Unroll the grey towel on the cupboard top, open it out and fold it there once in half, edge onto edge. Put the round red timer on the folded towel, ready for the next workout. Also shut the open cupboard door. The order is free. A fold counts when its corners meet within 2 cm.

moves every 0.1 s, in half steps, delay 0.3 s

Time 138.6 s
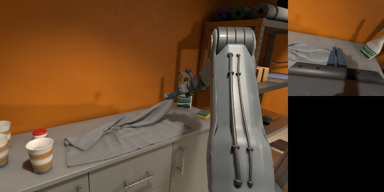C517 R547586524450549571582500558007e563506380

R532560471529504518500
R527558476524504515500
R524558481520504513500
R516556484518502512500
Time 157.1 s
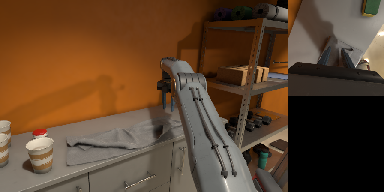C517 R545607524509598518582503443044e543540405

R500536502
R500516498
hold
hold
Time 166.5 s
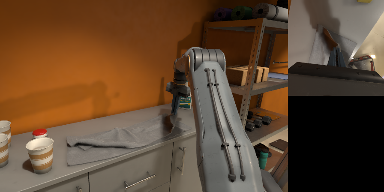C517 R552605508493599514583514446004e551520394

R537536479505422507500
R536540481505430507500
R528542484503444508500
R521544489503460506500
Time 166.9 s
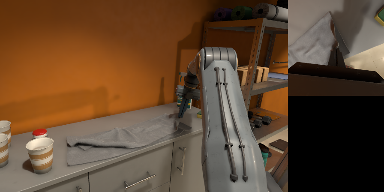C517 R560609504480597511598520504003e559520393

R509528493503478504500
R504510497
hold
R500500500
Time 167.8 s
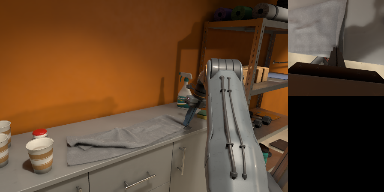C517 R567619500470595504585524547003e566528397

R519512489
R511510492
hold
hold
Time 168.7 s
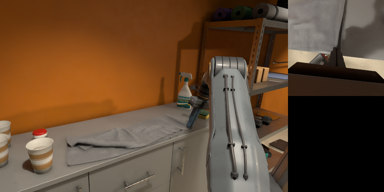C517 R572620498470595504585524547003e568526395

R500500500500500500519
hold
hold
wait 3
R500482498
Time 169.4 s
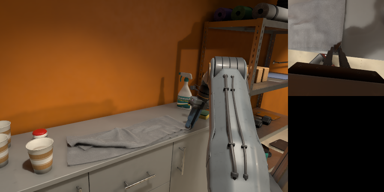C517 R572620498470595504585524547022e568526395

R502438498500500498500
R486408490499498496522
R446416471499498494500
R407438454499498492500
R388454445501496492500
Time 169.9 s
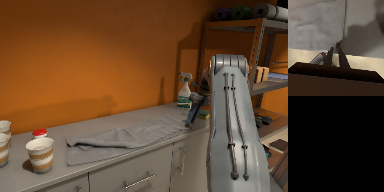C517 R572611497471596504585524547022e568524394

R387464441501496490500
R383466439499498490500
R383466441499498490500
R383468441499496490500
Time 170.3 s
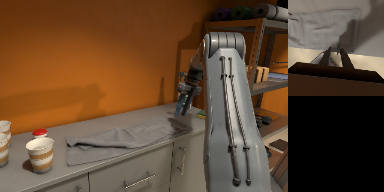C517 R552599487477597504585518549044e558509384

R383470439499496492500
R381476439499496492500
R381482439499498494500
R379490440501498494500
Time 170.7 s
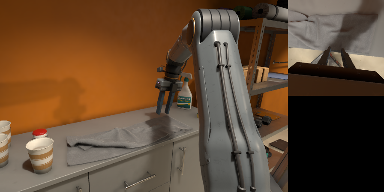C517 R527592474485599503585511551044e545497371

R379494438501496496500
R377500438499496496500
R379504440500498498500
R377504440502498498500
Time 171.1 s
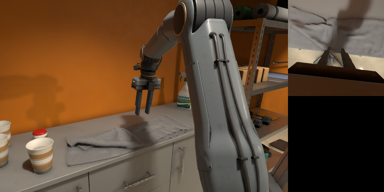C517 R501589461490599504585506552044e535491361

R377502438502496498500
R379506438500496498500
R379506438500498498500
R377504438502498498500
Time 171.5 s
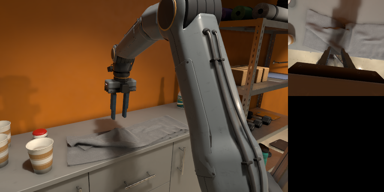C517 R475589448494600505584503554044e526489354

R396502449502498498500
R444502471
R485502494
hold
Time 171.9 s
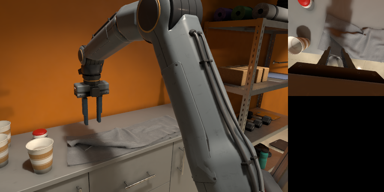C517 R449590435496600506583500556044e516490350

hold
R497524505496526501503
R491550509494552499500
R487564512492562497500
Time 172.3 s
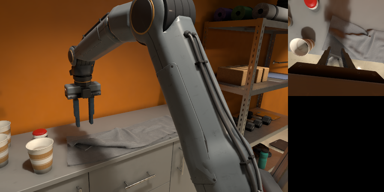C517 R445591433497600506583500556044e513491350

R487560510494560499500
R487566512494554499500
R491572509496542501500
R495572507498524500500
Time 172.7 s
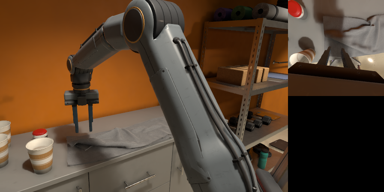C517 R443601435499600502597500523046e508495355

R499566504
R500550512
R501530520
R500520516
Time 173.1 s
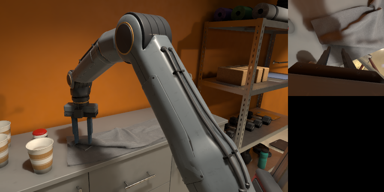C517 R441616436500600499600500497047e503502361

R501518506500500500497
R500510500
R500504500
R500502500500500500496
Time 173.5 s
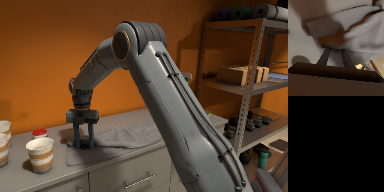C517 R441623439500600499600500497047e501506365

hold
R500502500500500500503
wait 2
R500502500500500500490
R500502500500500500490
R502504500500500500490
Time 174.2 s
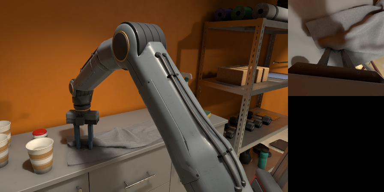C517 R441623439500600500600500497043e501506365

R502504500500500500490
R500502498500500500490
R500502498
hold
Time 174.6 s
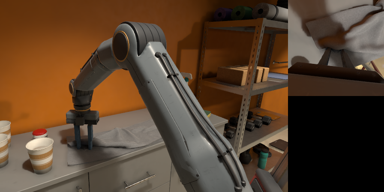C517 R441624439500600500600500497033e501506365

hold
hold
hold
R500502500500500500490
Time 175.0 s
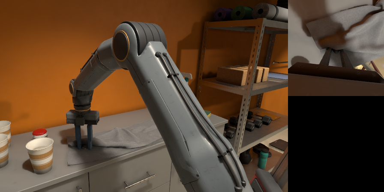C517 R441623439500600500600500497033e501506365

R500502500500500500490
R500502498500500500493
R500502498500500500493
hold
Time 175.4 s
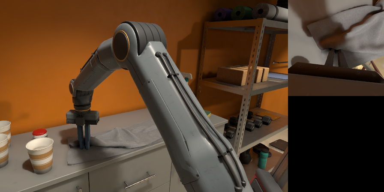C517 R441623439500600500600500497015e501506365

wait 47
R500490486498502498500
R498476474498506498500
R496464468500512500500
R496460470500514500500
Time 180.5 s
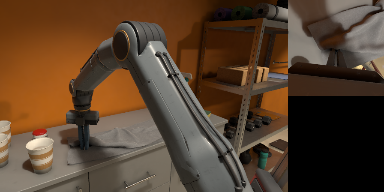C517 R441623439500600500600500497008e501506365

R496454470500516500500
R496456472500516500500
R496472482498510500500
R497492494498504500500
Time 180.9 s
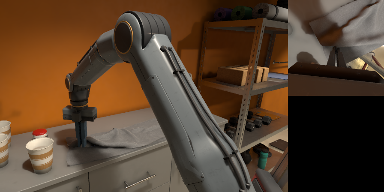C517 R441616433500600500599500488007e503501360

hold
hold
hold
hold
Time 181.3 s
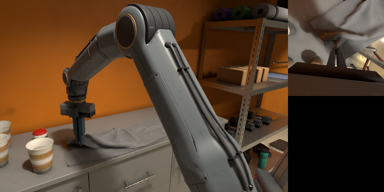C517 R440611430500600500598500482007e504498357

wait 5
R499480476500516500500
R497462450500532500500
R495458436500538500500
R494474440500540500500
R493504448500540500500
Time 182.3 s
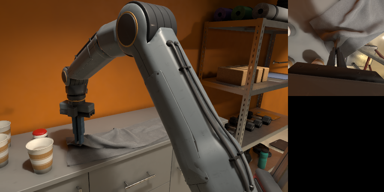C517 R440608426500600500597500474007e505497355

R493536461500536500500
R493554477498524500500
R493556491498514500500
R494556501
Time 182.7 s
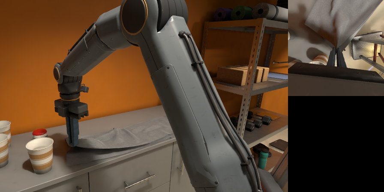C517 R438606415500600500585500447007e508492347

R495550505500502500500
R497530506
R498510502
hold
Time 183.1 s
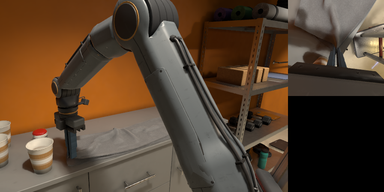C517 R437618413500600500579499439007e504494349

hold
R501504492
R502508488500500500523
R503506490
hold
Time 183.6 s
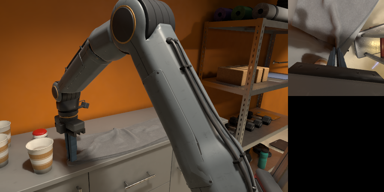C517 R437620413500600500579500439007e503496350

hold
hold
hold
R500492500
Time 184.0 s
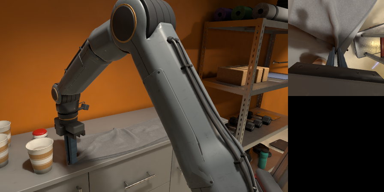C517 R437621411500600500579500439021e503495350

R500458502
R501420504500498500540
R498400514502488500540
R491402525502476500540
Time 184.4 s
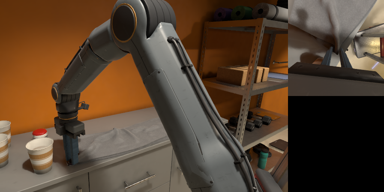C517 R437620411501600500579499439030e503495349

R481410541504458499540
R475416556506444497540
R472424562506438497540
R470428563506436497500
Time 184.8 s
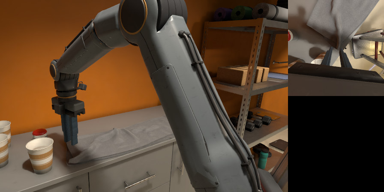C517 R436599416500600501587501450038e508492346

R468428561506438497500
R470432559506442499500
R483458537504464499500
R494486513502486500500
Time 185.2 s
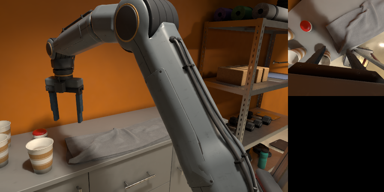C517 R430583429500600505600500494089e505495350

hold
hold
R503536520498492498460
R505572540496484499460
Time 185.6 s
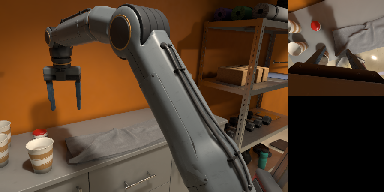C517 R426575435499600507599500517089e501499355

R507592550494480499460
R508584545496480499460
R506586548496480499460
R506586546496482499460
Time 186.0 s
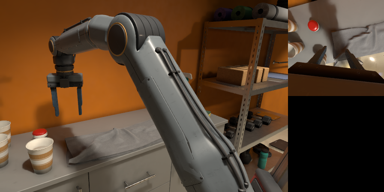C517 R427585441499600505597500524070e500502359

R505588538496486499460
R504586528498490500474
R502582518
R501574510
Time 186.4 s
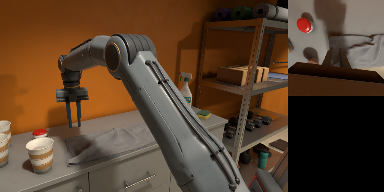C517 R428604450500600500593500538015e496512369

R499556504
R498538502
R486516500
R474506500
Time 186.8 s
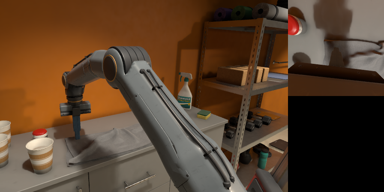C517 R429621454500600499591500541000e493520374

R468506500
R468504500
R468504502
R470498500
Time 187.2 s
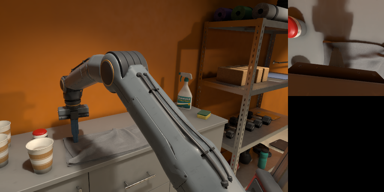C517 R425624454500600500591500541000e491523376

R482466498504496501500
R493428495506494503500
R501402490506494503500
R504404485506492503500
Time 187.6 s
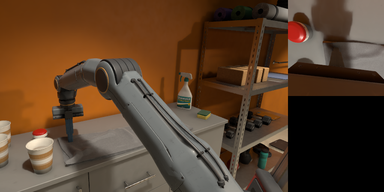C517 R419623454500600500591500541000e487528377

R504402473505488503500
R505402463504486501500
R505404459504484501500
R505410461502484502500
